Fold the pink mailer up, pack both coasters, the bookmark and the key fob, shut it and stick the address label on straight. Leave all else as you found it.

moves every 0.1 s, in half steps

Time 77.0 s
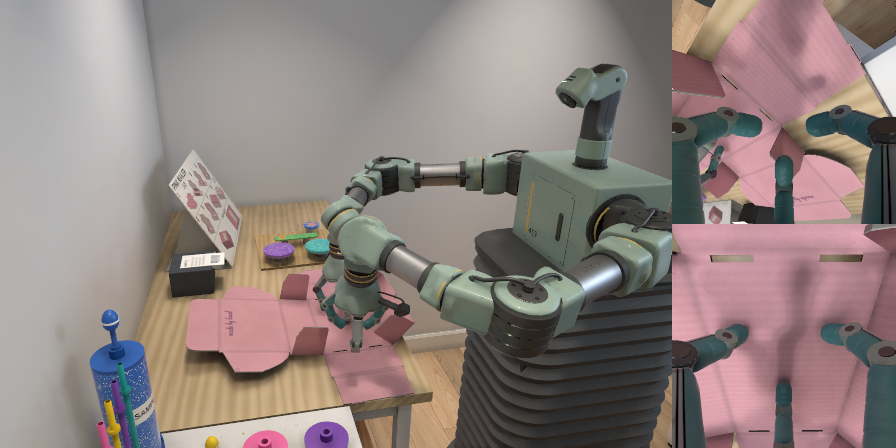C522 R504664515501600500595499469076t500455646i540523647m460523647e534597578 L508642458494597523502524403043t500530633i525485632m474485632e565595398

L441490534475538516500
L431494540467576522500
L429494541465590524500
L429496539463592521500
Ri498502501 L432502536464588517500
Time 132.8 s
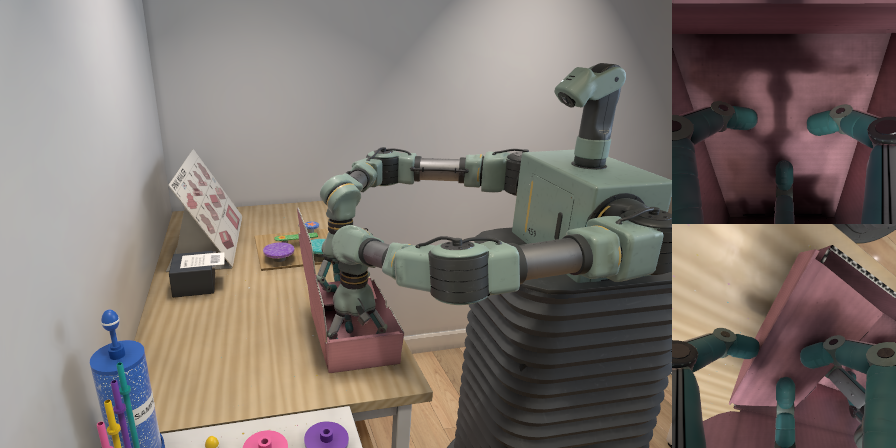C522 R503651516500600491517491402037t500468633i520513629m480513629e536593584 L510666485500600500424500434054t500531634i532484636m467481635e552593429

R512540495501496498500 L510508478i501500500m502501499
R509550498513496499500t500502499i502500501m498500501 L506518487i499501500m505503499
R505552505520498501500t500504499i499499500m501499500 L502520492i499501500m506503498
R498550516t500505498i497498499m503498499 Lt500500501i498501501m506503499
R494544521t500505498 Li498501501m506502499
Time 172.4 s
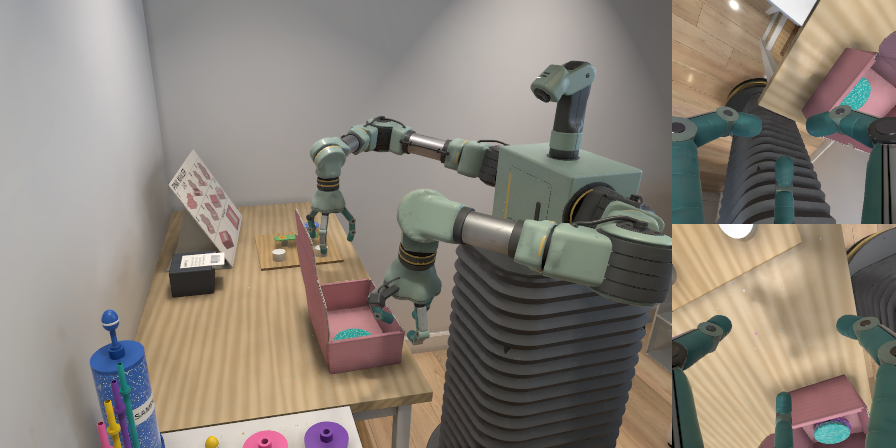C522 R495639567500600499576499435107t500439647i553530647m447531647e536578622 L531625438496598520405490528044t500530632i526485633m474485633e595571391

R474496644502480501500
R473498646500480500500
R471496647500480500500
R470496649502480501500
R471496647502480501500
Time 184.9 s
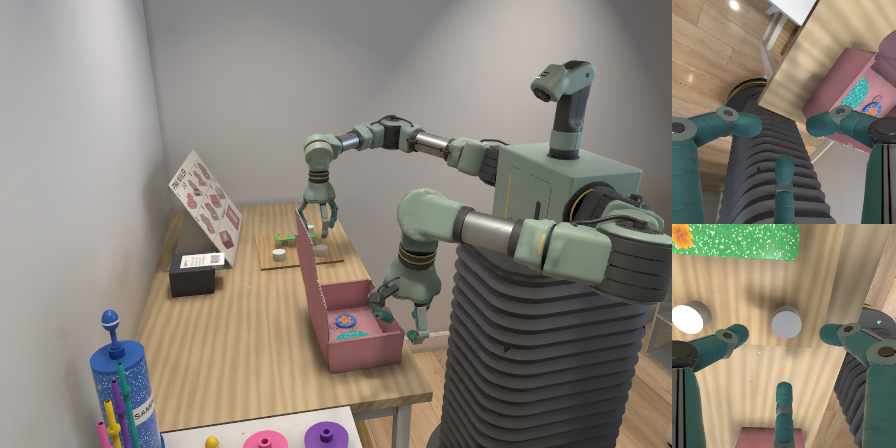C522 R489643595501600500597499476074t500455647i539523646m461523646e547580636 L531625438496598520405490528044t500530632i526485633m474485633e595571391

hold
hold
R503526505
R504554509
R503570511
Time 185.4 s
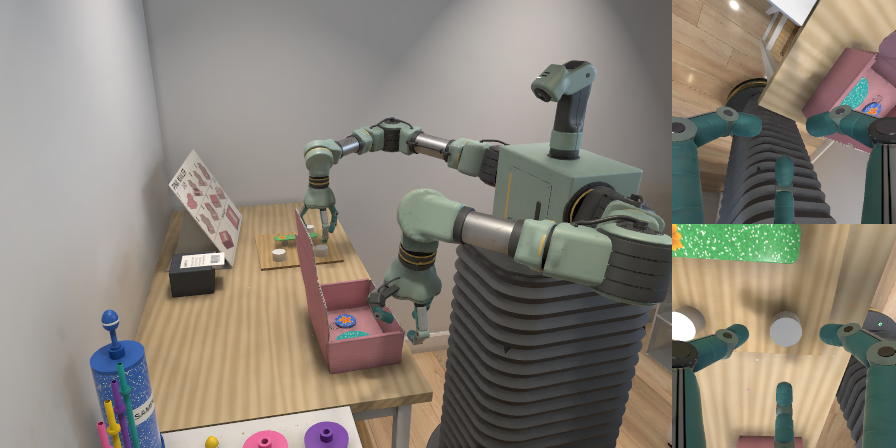C522 R489649596501600500597499476074t500455646i539523646m461523646e547582637 L531625438496598520405490528044t500530632i526485633m474485633e595571391

R502564509
R501556504
R504548501
R504530499
hold
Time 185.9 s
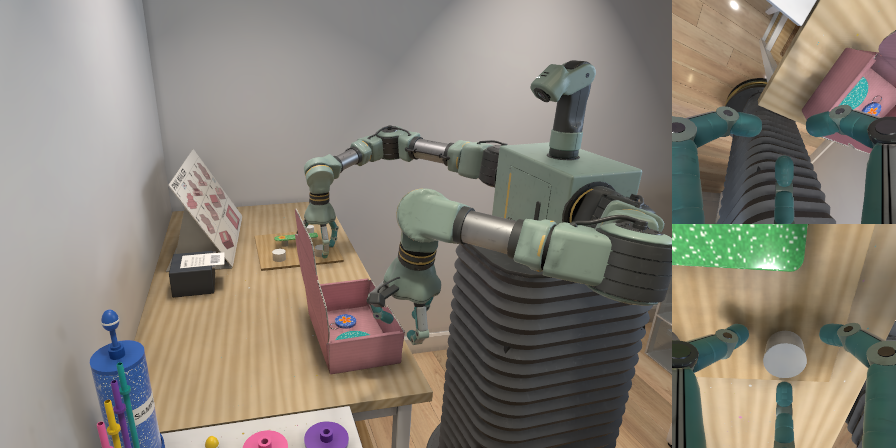C522 R489660597501600500597499476074t500455647i539523646m461523646e546588637 L531625438496598520405490528044t500530632i526485633m474485633e595571391

hold
hold
Rt500504500i497498500m503498500
Rt500505500i496498500m504497500
Rt500505500i496498500m504497500
Rt500505500i496498500m504497500
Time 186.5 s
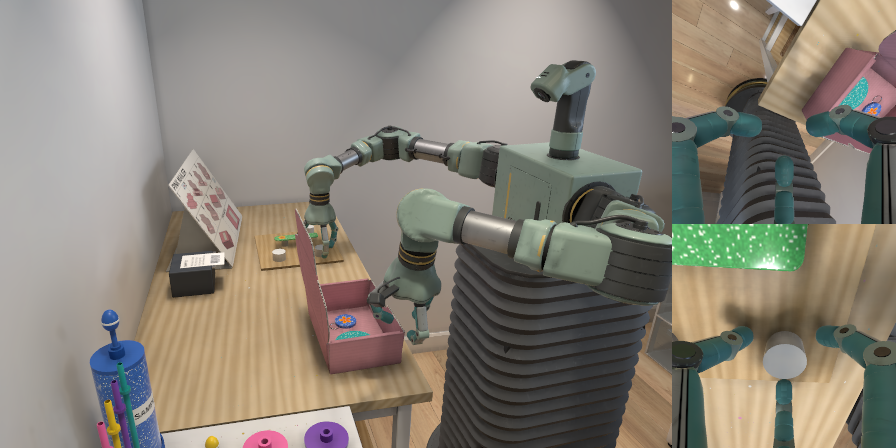C522 R489660597501600500597499476066t500460647i536521646m465520646e546588637 L531625438496598520405490528044t500530632i526485633m474485633e595571391

Rt500505500i496498500m504498500
Rt500505500i496498500m504498500
Rt500505500i496498500m504498500
Rt500505500i496498500m504498500
Rt500505500i496498500m504498500
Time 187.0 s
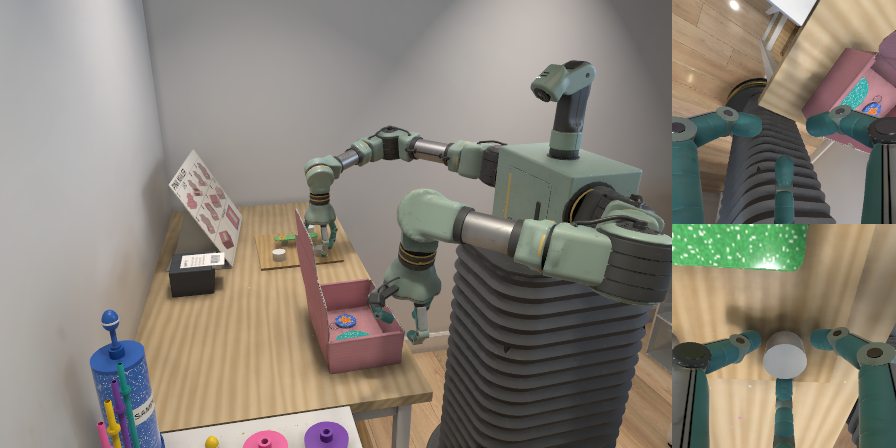C522 R489660597501600500597499476052t500468647i530518646m470517646e546588637 L531625438496598520405490528044t500530632i526485633m474485633e595571391

Rt500505500i496498500m504498500
Rt500505500i496498500m504498500
Rt500505500i496498500m504497500
Rt500505500i496498500m504497500
Rt500505500i497498500m504497500
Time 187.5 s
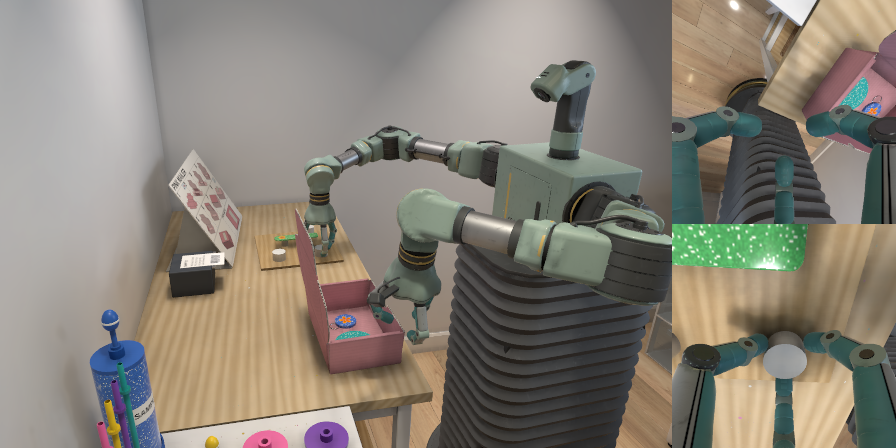C522 R489660597501600500597499476039t500475647i525515646m475514647e546588637 L531625438496598520405490528044t500530632i526485633m474485633e595571391

Rt500499500i497497500m501500500
Rt500499500i497498501m499500500
Ri496498500
Rt500505498i496498498m506497498
Rt500511496i490494495m513493495
Rt500512496i488493494m515491494
Rt500513495i486492493m516490493
R503498490502502501500
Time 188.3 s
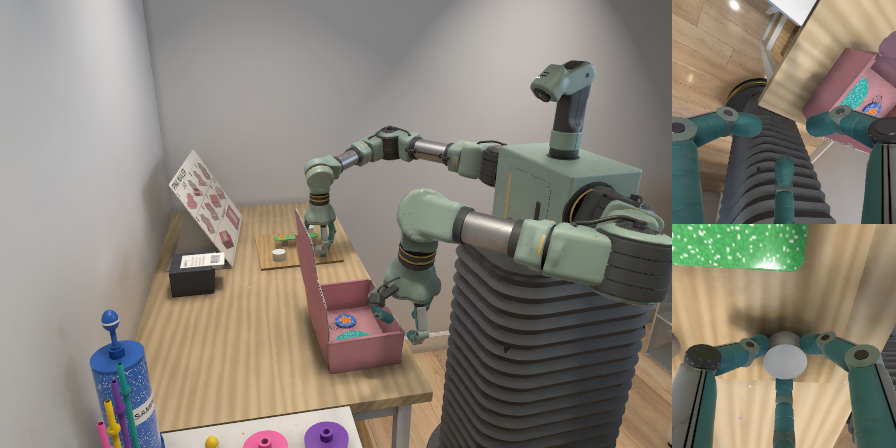C522 R489660597501600500597499476035t500476646i522512646m477514646e546588637 L531625438496598520405490528044t500530632i526485633m474485633e595571391

R503498480502506501500
R504498470500510500500
R504498468500510500500
R504498468500510500500
R504498470500510500500
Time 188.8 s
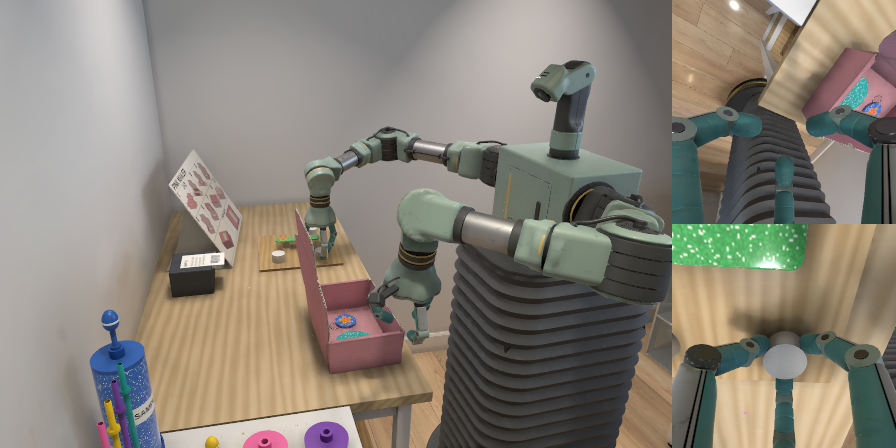C522 R489660591500600500595500470034t500476646i522512646m477513646e544588634 L531625438496598520405490528044t500530632i526485633m474485633e595571391

R504498470500510500500
R504500468500510500500e483498479
R504498468500510500500t500513495i484493493m516490493e483496479
R504498470500510500500t500515494i482491492m518489492
R503498480t500516493i480490490m520488490
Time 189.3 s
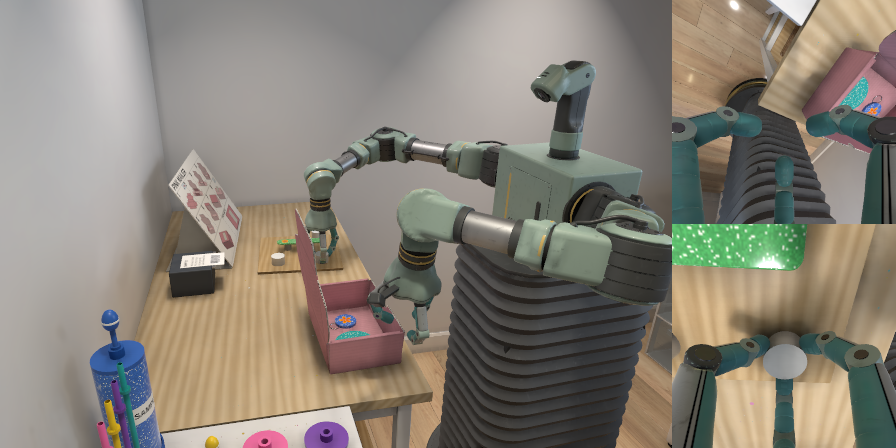C522 R490660585501600500593500463034t500476646i522512646m477514646e542588631 L531625438496598520405490528044t500530632i526485633m474485633e595571391

R503498488500504500500t500515494i482491492m518489491
Rt500516493i480490490m520487490
Rt500517492i479490489m521487489
Rt500515493i481491491m519488491
Rt500512495i485493493m515490493
Rt500504499i495497498m505497498
Rt500499500i501500500m499500500
Rt500498500i502501500m498501500
Rt500497500i502502500m497502500
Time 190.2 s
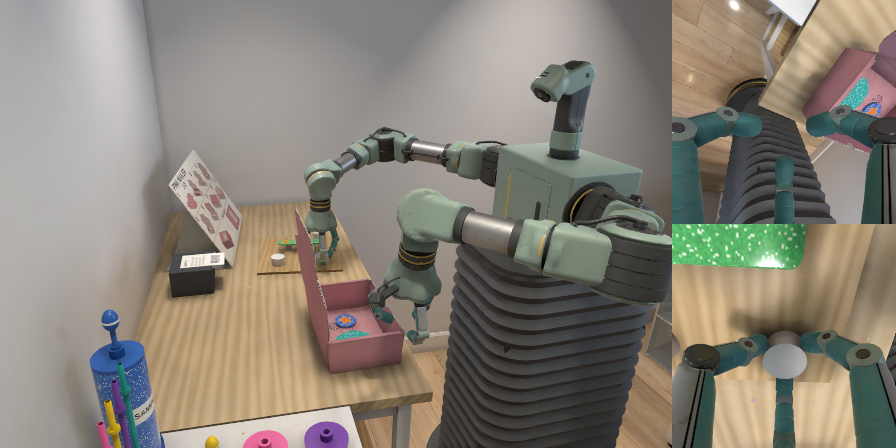C522 R490660583501600500592500461038t500474647i524512646m476514646e541588631 L531625438496598520405490528044t500530632i526485633m474485633e595571391

Rt500496500i503502500m497502500
Rt500487500i510507500m490506500
Rt500484500i513508500m488507500
Rm490505500
Ri506504500
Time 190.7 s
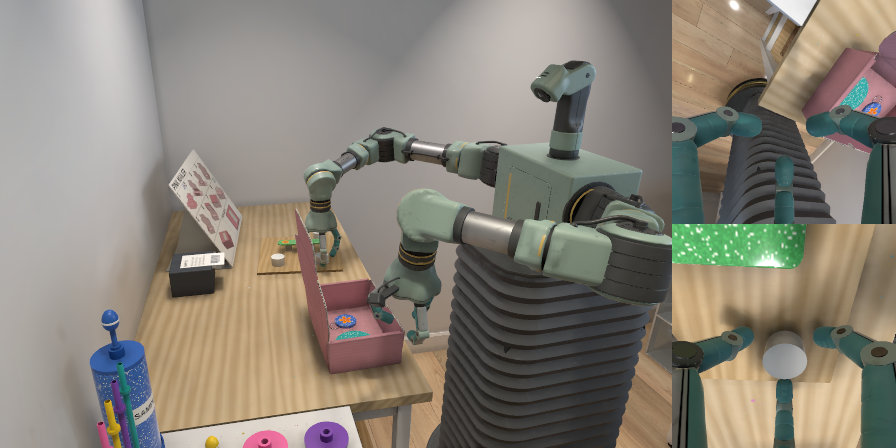C522 R490661583501600500592499461067t500458647i536520646m465521646e541588631 L531625438496598520405490528044t500530632i526485633m474485633e595571391

hold
hold
R502494501
R502470501
R502444501
R498426501499498502500
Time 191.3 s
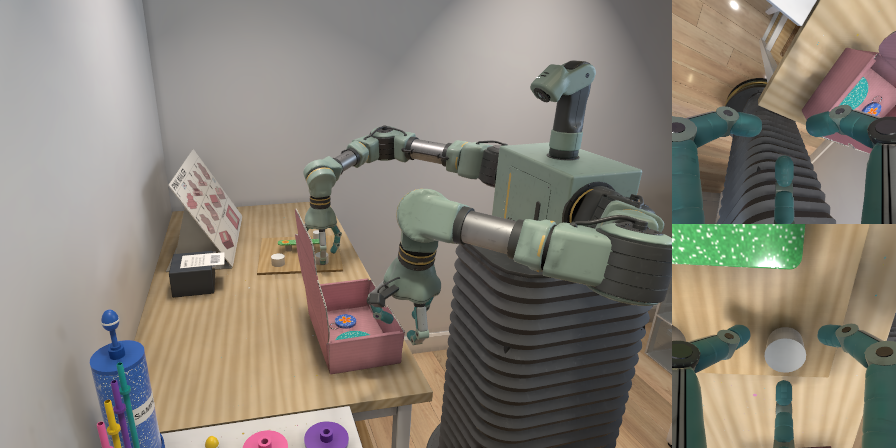C522 R490657584501600500592500461071t500456647i538522646m463521646e541586631 L531625438496598520405490528044t500530632i526485633m474485633e595571391

R492424508499492504500
R473434530499476512500
R452446555501460519500
R436456576503446528500
R430460585504442530500
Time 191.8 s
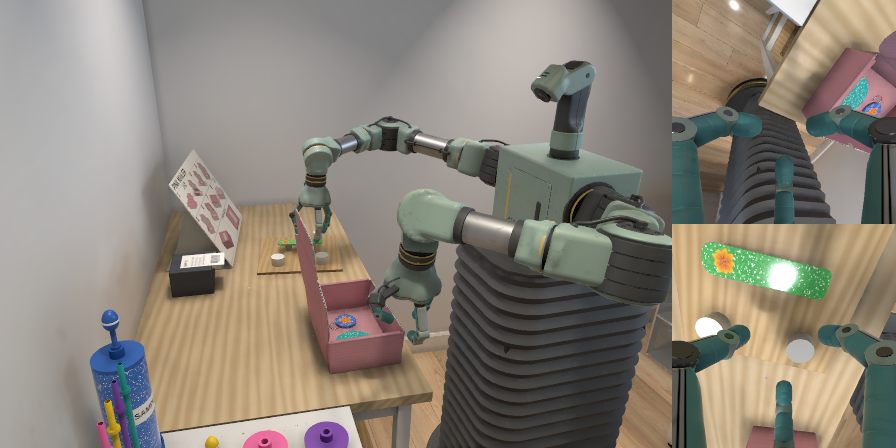C522 R482643591490600499598509481071t500456647i538522646m463521646e545580634 L531625438496598520405490528044t500530632i526485633m474485633e595571391

R435468580506444531500
R445474566508454525500
R466484541506470516500
hold
hold
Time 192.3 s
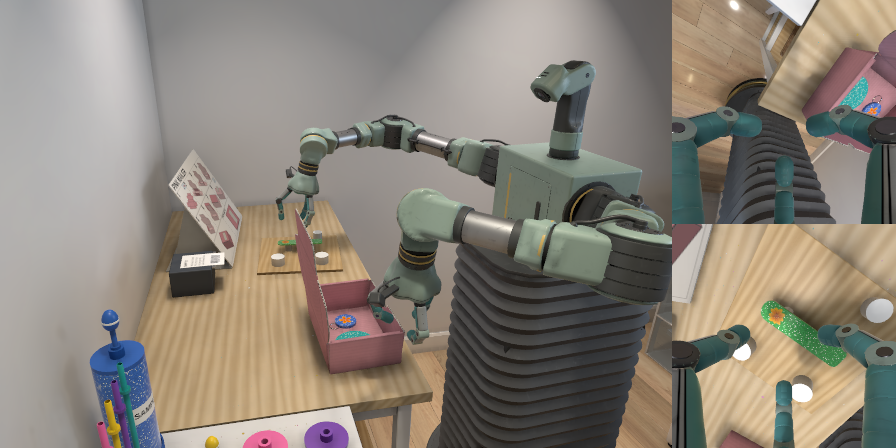C522 R470638604475597497596525512071t500456647i538522646m463521646e549580638 L531625438496598520405490528044t500530632i526485633m474485633e595571391

hold
hold
R504496501
R502502501
R500526500499504502500
R499554498499508502500
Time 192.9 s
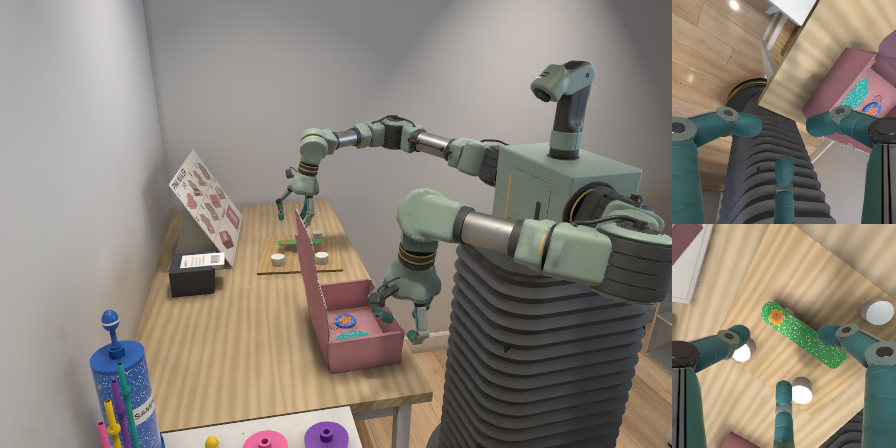C522 R470639604475597498596525512071t500456647i538522646m463521646e549581638 L531625438496598520405490528044t500530632i526485633m474485633e595571391

R499568498500510500500
R501564498
R501554498500504500500
R502546499
R504528499
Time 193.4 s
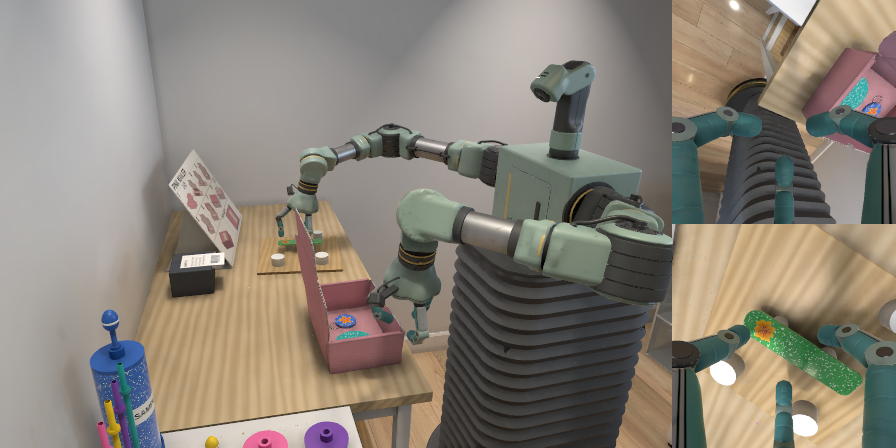C522 R470654604475597499597525507071t500456647i538522646m463521646e547587638 L531625438496598520405490528044t500530632i526485633m474485633e595571391

R504512499
hold
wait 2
Ri497498502m503498502
hold
Rm503498502
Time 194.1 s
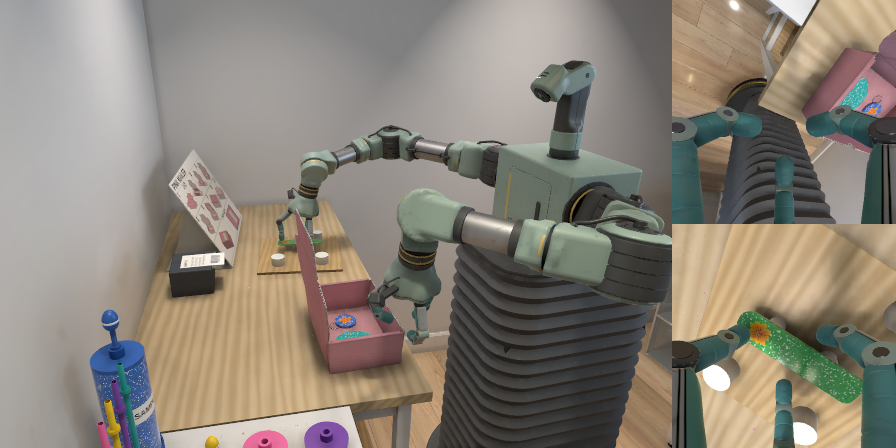C522 R470656604475597499596526507069t500456647i536521648m464521648e547588638 L531625438496598520405490528044t500530632i526485633m474485633e595571391

Ri497498501m503498501
Ri497498501m504498501
Ri497498501m504498501
Ri496498501m504498501
Ri496498501m504498501
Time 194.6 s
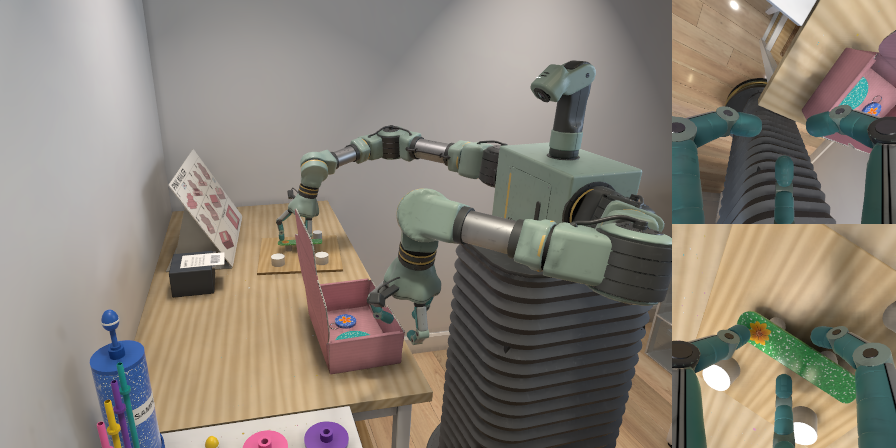C522 R470656604474597499596526507062t500456647i532518649m469518650e547588638 L531625438496598520405490528044t500530632i526485633m474485633e595571391

Ri496498501m505497500
Ri495497500m506497500
Ri494497500m506497499
Ri494497499m506497499
Ri494497499m506496499
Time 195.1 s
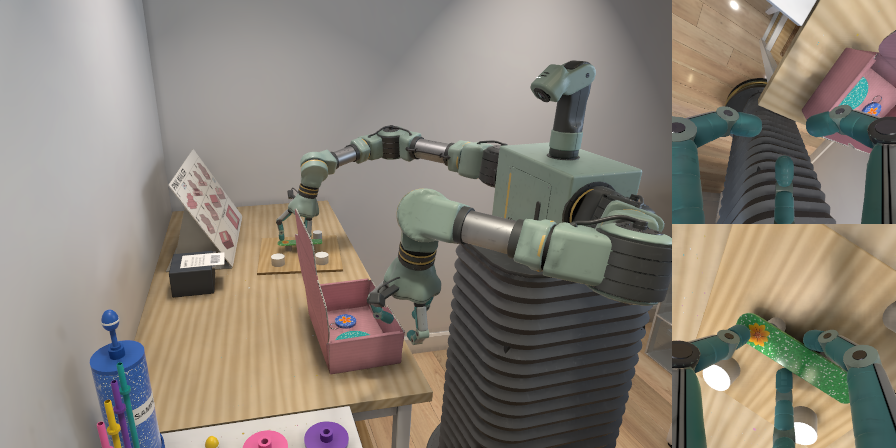C522 R470656604474597499596526507050t500456647i525515650m477514649e547588638 L531625438496598520405490528044t500530632i526485633m474485633e595571391

Ri494496499m506497499
R502492501i494497499m506497499
R502486501i494497499m506497499
R504476501i493498499m507498499
R504466501
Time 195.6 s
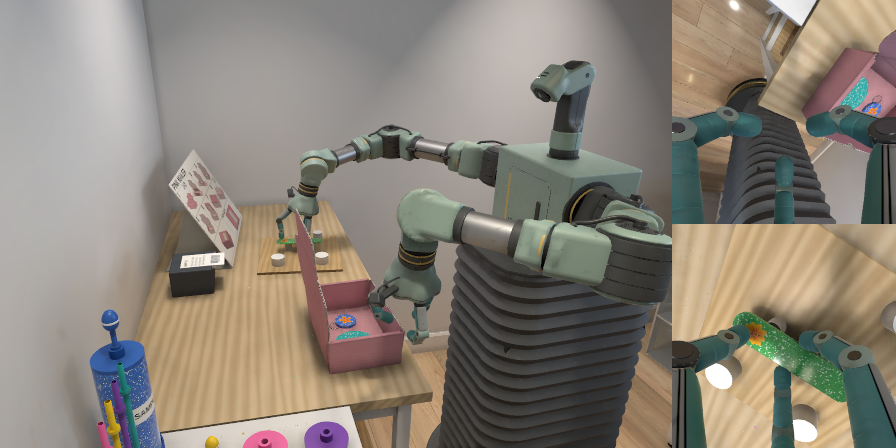C522 R470655604474597499596526507046t500456647i523512650m479510650e547587638 L531625438496598520405490528044t500530632i526485633m474485633e595571391

R504456501
R502450501m506500498
R502458499
R502472499
hold
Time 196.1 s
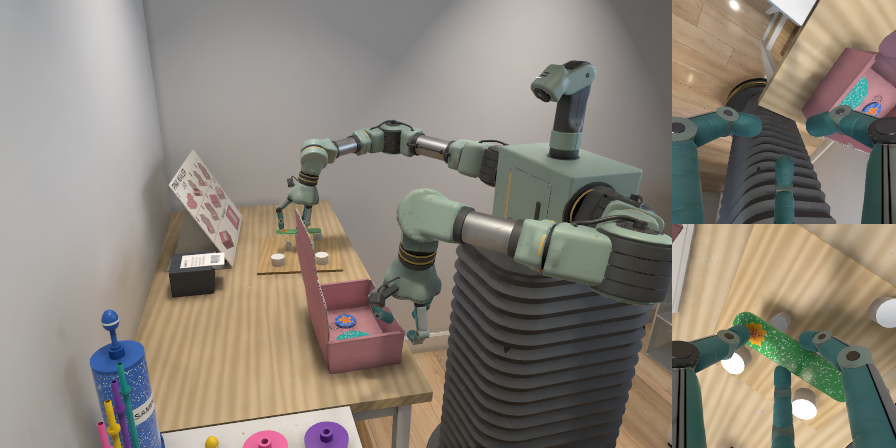C522 R470646604474597499596526507046t500456647i523512650m479510650e548584638 L531625438496598520405490528044t500530632i526485633m474485633e595571391

hold
hold
R514488473500516500500e492488490
R528476441500532500500e481482478
R544464404500550500500e472472466
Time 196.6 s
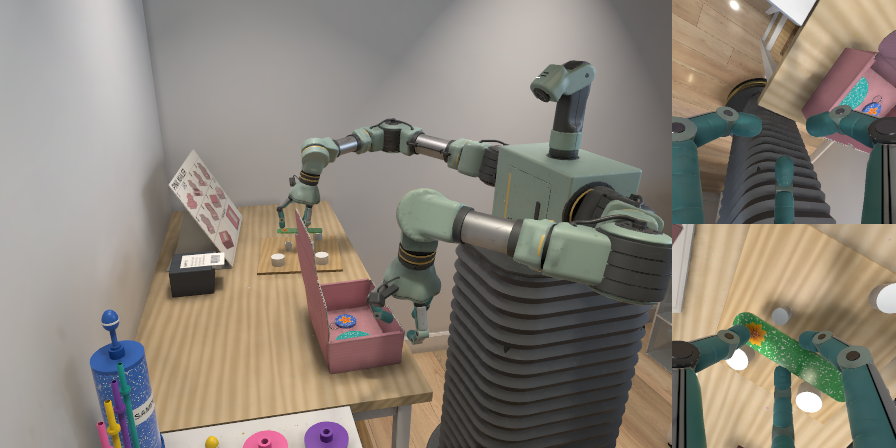C522 R472644600474597501597526499046t500456647i523512650m479511650e547582637 L531625438496598520405490528044t500530632i526485633m474485633e595571391

R556460385501558498500
R563464372501562498500
R565470364500560500500
R564478362500554500500
R562484361500548500500
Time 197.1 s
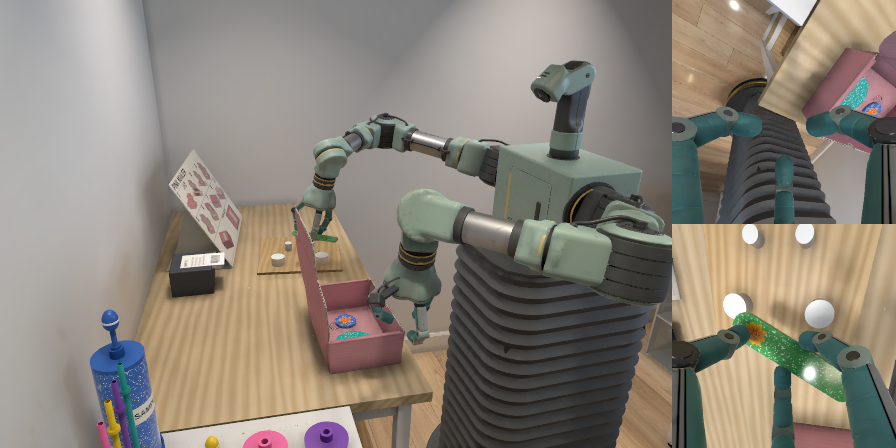C522 R485637573477597512587526458046t500456647i523512650m479511650e538576625 L531625438496598520405490528044t500530632i526485633m474485633e595571391

R562492363500544500500
R562498361500542500500
R560498363500542500500
R556496362498542499500
R548494360498542499500
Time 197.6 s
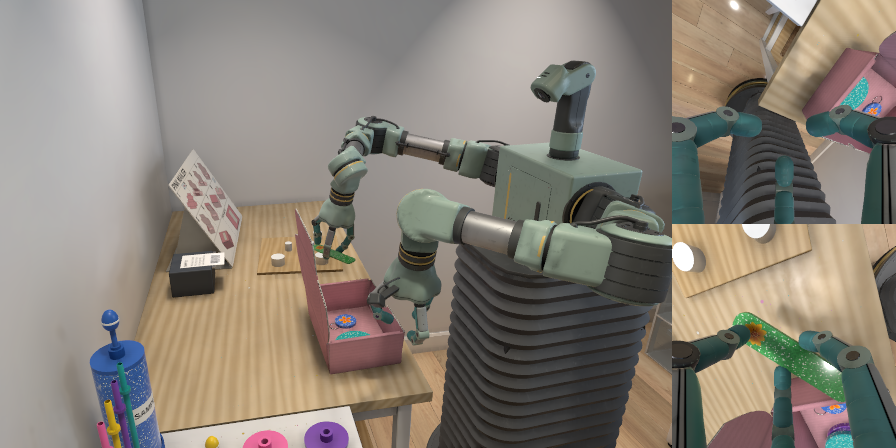C522 R498637542482597519568526432046t500456647i523512650m479511650e527574599 L531626438496598520405490528044t500530632i526485633m474485633e595571391

R543496356498542499500
R537498355498544499500
R535498356498544499500
R532500357500544500500
R532500359500542500500
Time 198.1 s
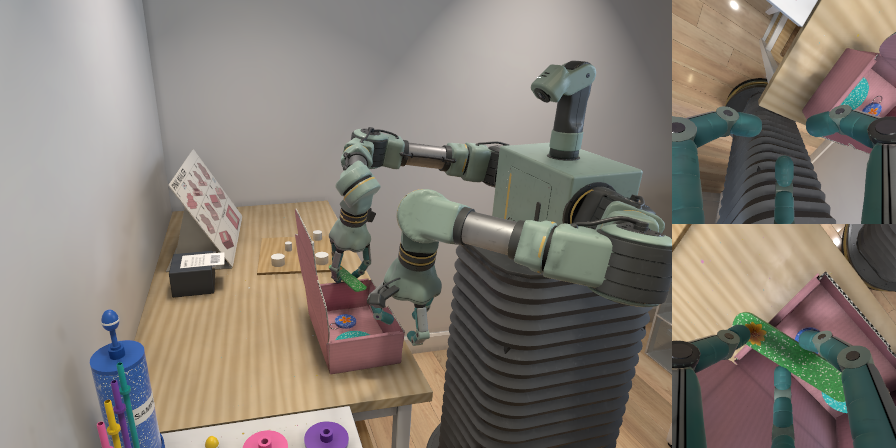C522 R506637510490597523542525413046t500456647i523512650m479511650e523576566 L531626438496598520405490528044t500530632i526485633m474485633e595571391

R528514373500538500500
R523534392499530502500
R511558428499520502500
R501570457
R496570482
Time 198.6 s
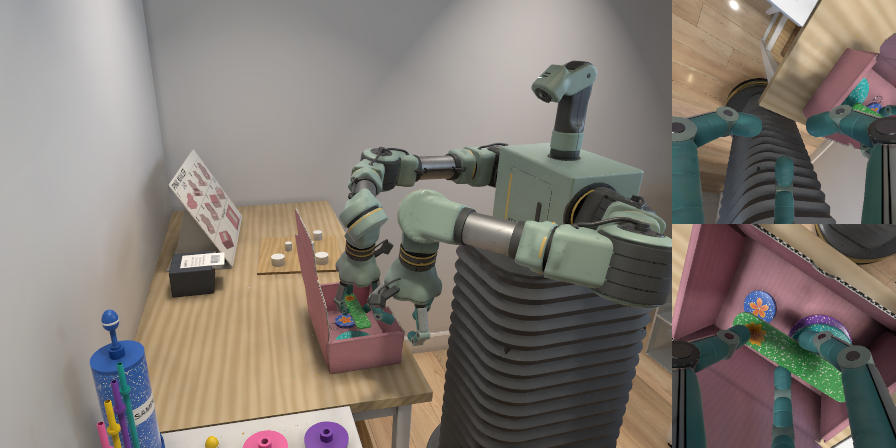C522 R510645488495596526522526406046t500456647i523512650m479511650e528583542 L531626437496598520405490528044t500530632i526485633m474485633e595571391

R498560491
R501548498
R500538500
R500524500
hold
